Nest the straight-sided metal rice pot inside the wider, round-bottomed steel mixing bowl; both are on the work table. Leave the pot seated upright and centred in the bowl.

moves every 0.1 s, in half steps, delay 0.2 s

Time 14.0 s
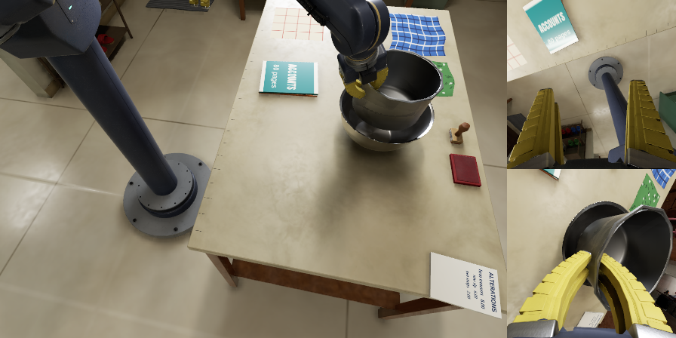C558 R566639393535590526591461513002e477542409 L471598440500600500461500408110e468534527

R502536501e504542509
R501536502501500498500e504542514
R501534502
R502532501501500496500e503534505
R502530501e504526499
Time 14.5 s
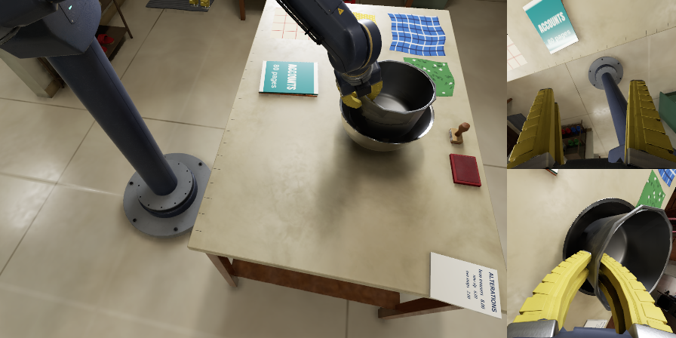C558 R566649394536589527591460512002e478553411 L471598441500600500461500408110e468534527

R501528502e504516491
R500522500501500498500
R499518498
R500512500
R500506500
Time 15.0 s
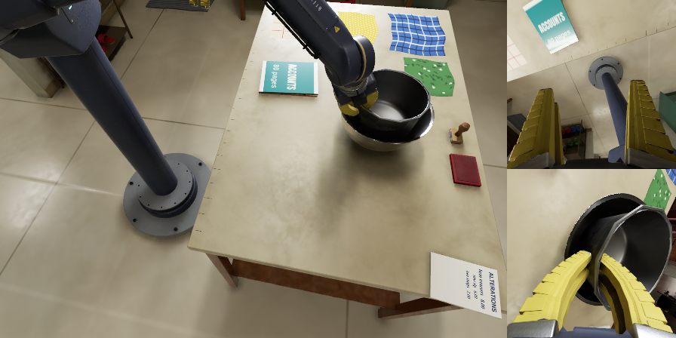C558 R566656394537589528590459512002e479558410 L471598440500600500461500408110e468534527

R500502500
hold
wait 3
R500502500
R500504500
R499506498
